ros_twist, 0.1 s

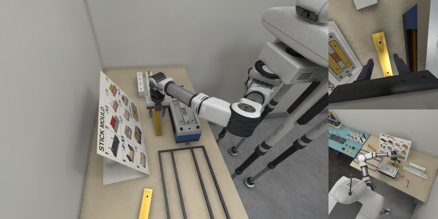R 720 -48 910, 0 0 -100, -100 4 0, 56. Base. Camera 813 497 1564, -16 -65 -74, -98 18 5

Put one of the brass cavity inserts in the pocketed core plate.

twist: {linear: {x: -0.001, y: 0.005, z: -0.071}, angular: {x: 0.00, y: 0.00, z: 0.00}}
gripper: {position: 0.056}
cmd_vel: {linear: {x: 0.000, y: 0.000}, angular: {z: 0.00}}
